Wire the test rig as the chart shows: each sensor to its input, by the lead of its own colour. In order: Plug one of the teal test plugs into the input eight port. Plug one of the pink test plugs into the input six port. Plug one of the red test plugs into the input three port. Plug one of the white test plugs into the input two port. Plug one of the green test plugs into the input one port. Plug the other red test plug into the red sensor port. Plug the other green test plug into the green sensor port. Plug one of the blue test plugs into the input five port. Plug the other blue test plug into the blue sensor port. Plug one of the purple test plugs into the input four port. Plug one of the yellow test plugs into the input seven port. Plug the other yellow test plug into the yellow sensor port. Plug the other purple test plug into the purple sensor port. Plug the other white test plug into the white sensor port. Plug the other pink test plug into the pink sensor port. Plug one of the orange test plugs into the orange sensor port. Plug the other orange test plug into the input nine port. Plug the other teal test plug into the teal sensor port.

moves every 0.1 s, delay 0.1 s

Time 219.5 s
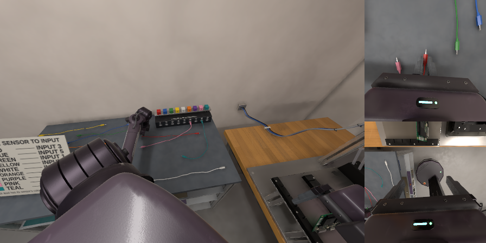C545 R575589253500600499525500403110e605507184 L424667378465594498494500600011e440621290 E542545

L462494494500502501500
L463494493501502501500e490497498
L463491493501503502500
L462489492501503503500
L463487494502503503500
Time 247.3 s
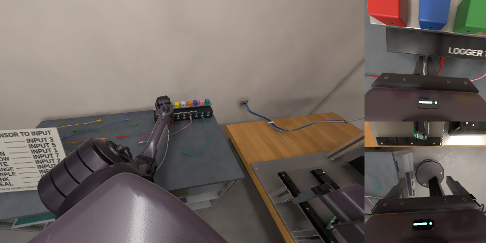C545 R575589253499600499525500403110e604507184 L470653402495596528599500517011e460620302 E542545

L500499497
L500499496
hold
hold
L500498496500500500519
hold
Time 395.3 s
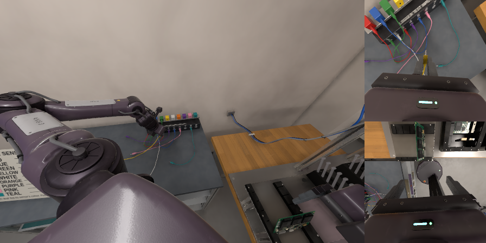C545 R575588252500600499525500403110e604507184 L468644365519593532585501448011e396551306 E542545

L504501500500499500500
L509503502501497500500
L516507506501494501500
L522511509501490501500
L529514512502487501500
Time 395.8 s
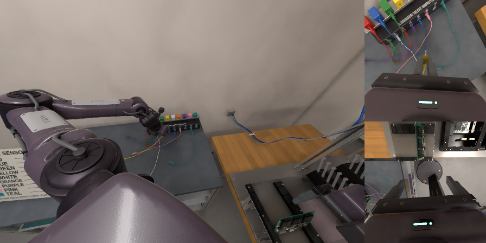C545 R575588253500600500525500403110e605507184 L473646367517593534588501452011e400552311 E542545

L534516514502486501500
L536517514502485501500
L536517514502485502500
L535518514502486501500
L532521515501486500500
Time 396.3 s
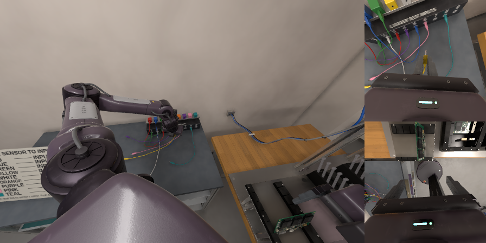C545 R575588252500600499525500403110e604506183 L490656375505592539597505477011e421558332 E542545

L529524518500488500500e550514519
L526527520500490499500e548514513
L521529522499491498500
L515531523498492497500
L510529527498493496500
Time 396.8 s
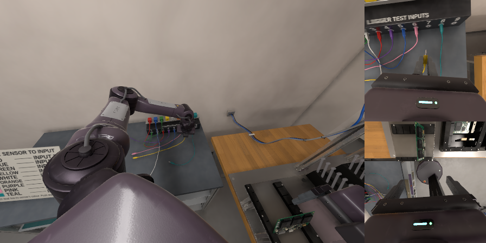C545 R575589252500600499525500403110e604507183 L506673388496592538600503501011e450569341 E542545

L506526529498493497500
L500520529498493498500
L497512526499494499500
L496505518499495499500
L497502510
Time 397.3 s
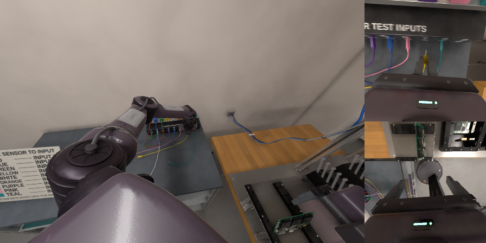C545 R575589252500600499525500403110e604507183 L508684402495594535599500513011e462576339 E542545

L498499504500499500500
hold
hold
L499499499
hold
L499499499
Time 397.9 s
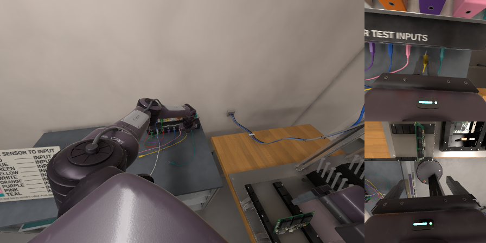C545 R575589252500600500525500403110e604507183 L507685405495594534599500516011e465578339 E542545

L498499500
L498499502
L499498502
L499498502
L499498503
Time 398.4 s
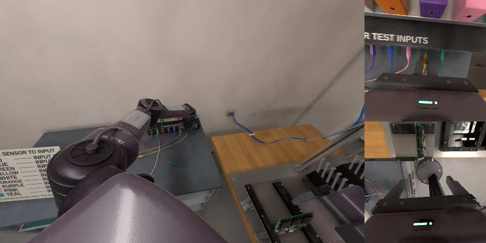C545 R575589252500600499525500403110e604507183 L506685407495594534599500516011e465578339 E542545

L499499503
L499499502
hold
hold
hold
L499499503
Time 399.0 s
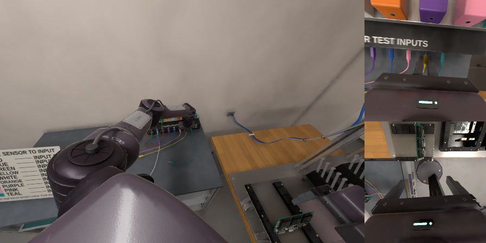C545 R575589252500600500525500403110e604507184 L506685408495594533599500516011e467578339 E542545

L498499505
L498499506
L498499506
L498499507
L498499509
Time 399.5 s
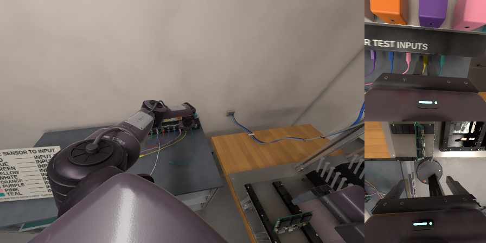C545 R575589252500600500525500403110e604507184 L506685410495594532599500516011e469579339 E542545

L498499509
L498499508
hold
hold
hold
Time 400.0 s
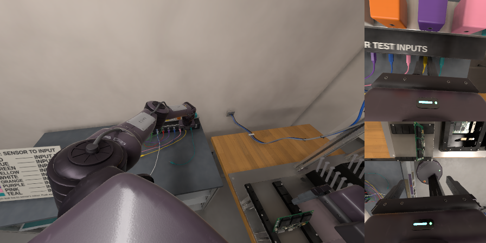C545 R575589253499600500525500403110e604507185 L506685412495595532599500516011e472580339 E542545

L499499505
L499499503
L499499501
L499499499
L499499498
hold
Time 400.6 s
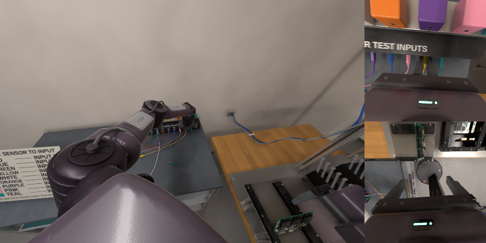C545 R575589252500600499525500403110e604507184 L506685411495594533599500516011e469579338 E542545

hold
L499499498500500500519
hold
hold
hold
hold
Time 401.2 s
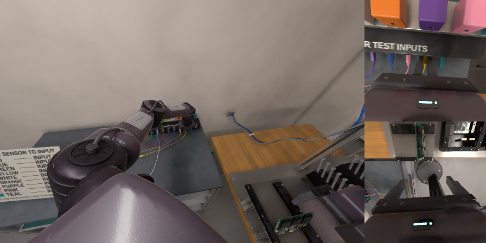C545 R575589252500600499525500403110e604507183 L506685410495594534599500516015e469579338 E542545

hold
hold
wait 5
L500494498501500500477
L500488497501500500485
L500479496501500500500e491486506
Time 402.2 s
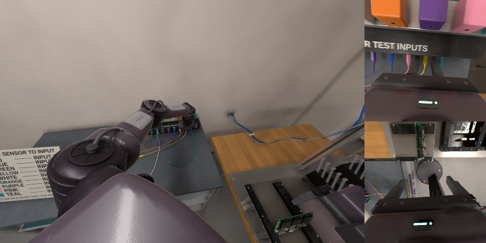C545 R575589252500600499525500403110e604507183 L506685410495594534599500516030e468579338 E542545

L500472496502500500496e488482507
L499469496e487483506
L500470496501499500506
L500477496501499501500
L501486497501500501500
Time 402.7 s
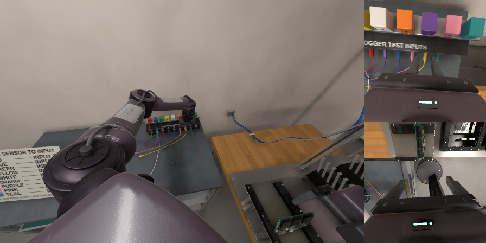C545 R575588252500600499525500403110e604507183 L506670409495593536599499516030e459569342 E542545

L500494498
L500497499
hold
hold
hold
L500499498e500508498
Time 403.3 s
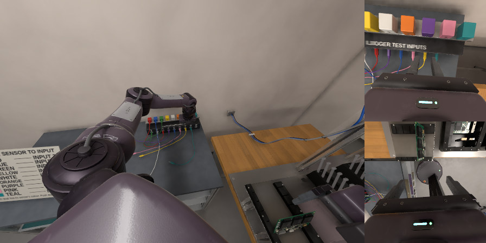C545 R575588252500600499525500403110e604506183 L506667409494593537599500516030e458567342 E542545

Le497515496
L499500498500500500500e496518495
Le497518495
Le498518494
Le499518494
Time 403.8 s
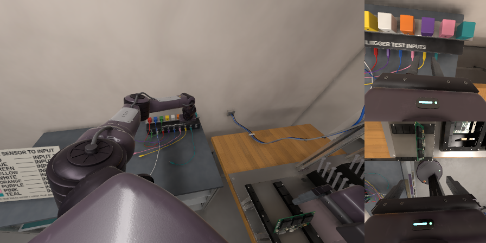C545 R575588252500600499525500403110e604506183 L506667408494593537599500516030e454576339 E542545

Le499518493
Le500519492
Le501518492
Le502518492
Le502518491
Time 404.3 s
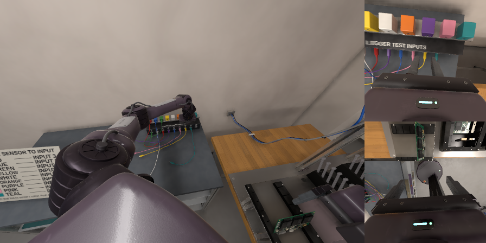C545 R575588252500600500525500403110e604507183 L506667408494593537599500516030e453584336 E542545

Le503518490
Le503518490
Le504518489
Le505518488
Le505518488
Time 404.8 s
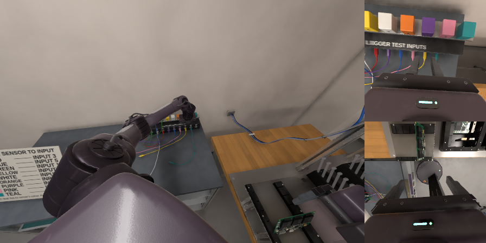C545 R575588252500600499525500403110e604506183 L506667409494593537599500516030e453596329 E542545

Le506517488
Le506516487
L500498499e507516486
Le507515486
Le507514487
